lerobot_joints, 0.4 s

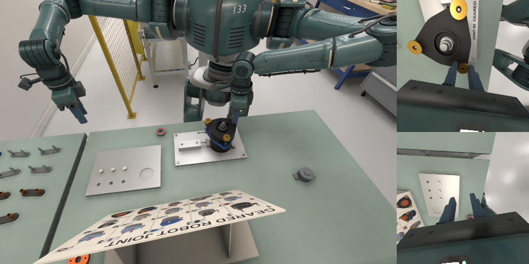R joints 118 67 -122 98 -81 82 81, 450 -387 192, 1 0 -100, -80 -59 0, 33. L joints 104 33 -115 136 -93 71 -166, 282 105 127, 0 1 -100, -100 -6 0, 25. Torso joints 456. Base. Camera 781 85 605, -63 -15 -76, -22 97 -1
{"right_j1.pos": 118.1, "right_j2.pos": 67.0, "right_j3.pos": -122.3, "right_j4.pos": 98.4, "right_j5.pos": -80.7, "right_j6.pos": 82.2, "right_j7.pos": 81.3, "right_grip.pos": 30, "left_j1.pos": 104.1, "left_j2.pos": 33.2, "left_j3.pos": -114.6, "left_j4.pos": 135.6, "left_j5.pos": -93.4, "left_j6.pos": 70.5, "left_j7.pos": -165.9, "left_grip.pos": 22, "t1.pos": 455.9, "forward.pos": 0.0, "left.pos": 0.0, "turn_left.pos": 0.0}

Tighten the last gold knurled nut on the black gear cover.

{"right_j1.pos": 118.0, "right_j2.pos": 67.0, "right_j3.pos": -122.3, "right_j4.pos": 98.4, "right_j5.pos": -80.8, "right_j6.pos": 82.0, "right_j7.pos": 81.3, "right_grip.pos": 30, "left_j1.pos": 103.0, "left_j2.pos": 33.5, "left_j3.pos": -113.5, "left_j4.pos": 135.5, "left_j5.pos": -93.9, "left_j6.pos": 71.3, "left_j7.pos": -118.8, "left_grip.pos": 36, "t1.pos": 457.1, "forward.pos": -0.1, "left.pos": 0.1, "turn_left.pos": 0.0}
